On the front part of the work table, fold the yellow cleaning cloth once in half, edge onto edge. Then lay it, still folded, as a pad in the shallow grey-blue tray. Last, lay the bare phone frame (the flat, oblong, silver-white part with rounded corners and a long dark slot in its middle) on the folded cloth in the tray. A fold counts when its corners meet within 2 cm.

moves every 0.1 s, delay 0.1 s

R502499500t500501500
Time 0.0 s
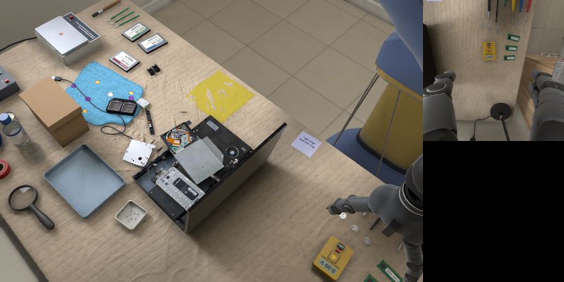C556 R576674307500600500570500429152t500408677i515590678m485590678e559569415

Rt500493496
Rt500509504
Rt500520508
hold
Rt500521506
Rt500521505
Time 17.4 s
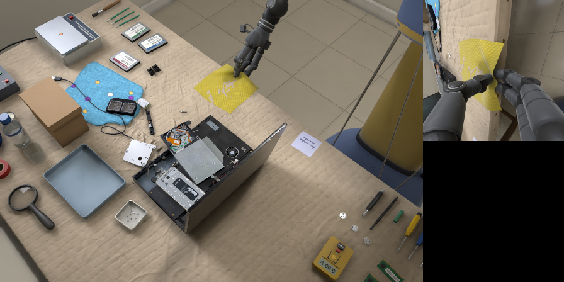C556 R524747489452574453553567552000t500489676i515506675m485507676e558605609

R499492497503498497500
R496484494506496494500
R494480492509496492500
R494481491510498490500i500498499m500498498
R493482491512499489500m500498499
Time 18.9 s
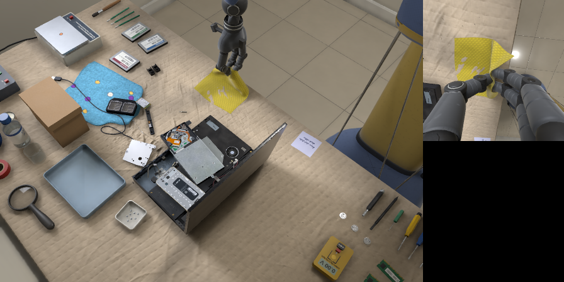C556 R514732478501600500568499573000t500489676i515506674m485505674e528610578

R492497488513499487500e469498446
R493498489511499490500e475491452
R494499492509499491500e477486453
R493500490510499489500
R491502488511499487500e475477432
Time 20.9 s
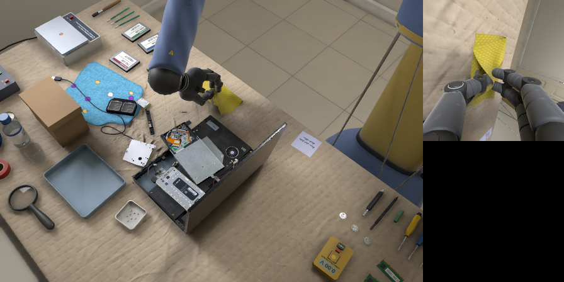C556 R499739463553570547543430557000t500489676i515506674m485505674e502600484

hold
hold
hold
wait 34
R502498500499500502500t500495500i500509504m500510504
R502498500498500505500t500485500i500521504m500522504
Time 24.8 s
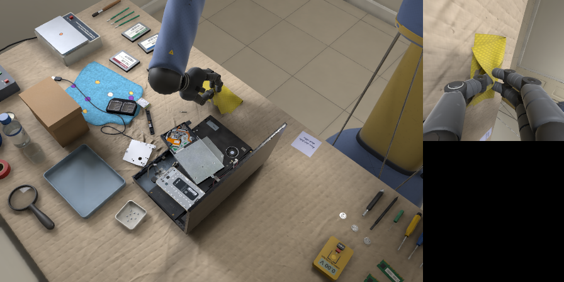C556 R499739463553571547543430557000t500489676i515506674m485505674e502600484

R502498502496501509500t500479500i500525503m500526503
R503497502494501512500t500486500i500515501m500516501
R503497501493501514500t500494500m500506500
R501496498492501515500
R500497497490501514500
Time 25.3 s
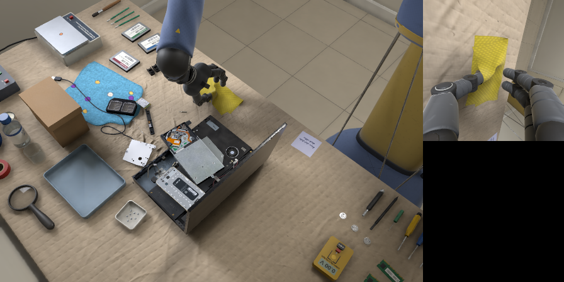C556 R500739463541582541554442561038t500469676i515529678m485530678e501594500

R500498497489500511500e504500545
R499500498489500510500e506510549
R498500498488500511500e508515554
R499501498487500512500e511518558
R499499497486500512500e514517557
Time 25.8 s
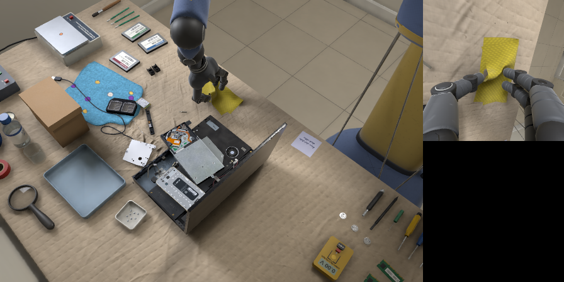C556 R498740461522595524564468570038t500469676i515529678m485529678e504595525

R500503498486500512500
R499503498486501512500e517522552
R500504498488501511500
R501506500491500508500e514515532
R501496499e508506518
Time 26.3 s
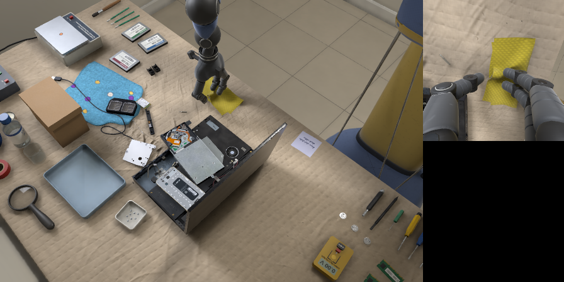C556 R496742459501600502568498573038t500469676i515529678m485529678e512603551

R501484500499499500500e504499508
R500475500502496498500
R501475502503492498500
R501483504502487499500
R501491506501483499500
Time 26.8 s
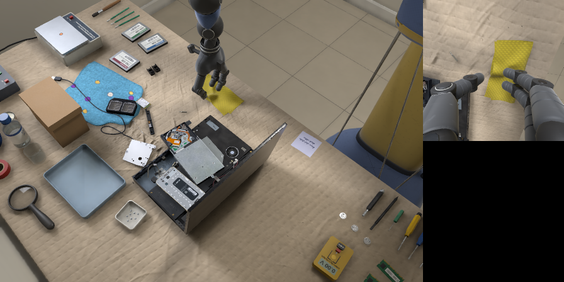C556 R496735460499600499564501577038t500469676i515529678m485529678e515603556

R501495506500482500500
R501495505500482500500
R501496506500482500500
R501496506501482500500
R501495506501482500500
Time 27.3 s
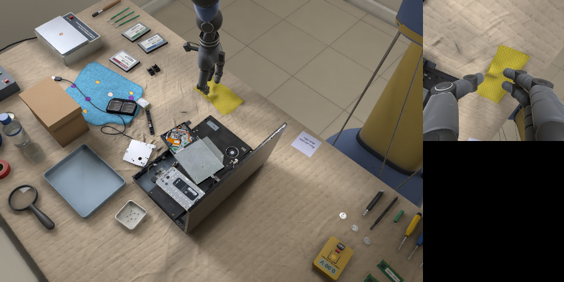C556 R496732463500600500536500593038t500469676i515529678m485529678e516602559

R501495506500482500500e503497505
R501495507500482500500
R501495507500482500500
R501496506500482500500
R501496506500482501500
